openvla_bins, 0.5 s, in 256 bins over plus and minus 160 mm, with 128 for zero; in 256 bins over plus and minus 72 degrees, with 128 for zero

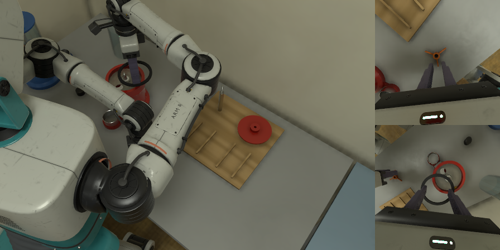R -167 -170 1084, 0 57 82, -21 -80 56, 71. L -123 121 1076, 0 56 83, 23 81 -54, 28. Base. Camera 996, 0 -56 -83

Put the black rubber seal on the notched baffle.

96 126 163 128 128 128 156 129 128 128 128 128 128 55 128 128 128
